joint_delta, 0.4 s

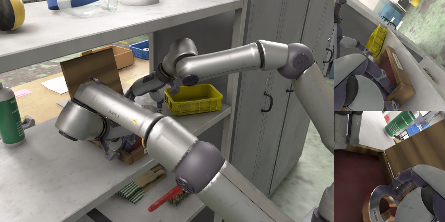R joints -26 36 76 -45 43 16, 655 -104 1071, 13 -25 -96, 91 41 2, 77, tips 16 8 137, 27 100 138, 5 103 138, -16 96 134. L joints -11 51 35 28 83 -98, 629 74 1029, 26 -23 -94, 21 96 -18, 7, tips 16 -40 137, 23 -63 138, 5 -64 138, -13 -65 133. Camera 162 650 1554, 42 -77 -47, -88 -48 0

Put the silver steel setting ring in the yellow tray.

R562406570534488432485t503542491i498473498m500483498r500500500 L500500501500499501493t502482494i499508497m500509496r500502499
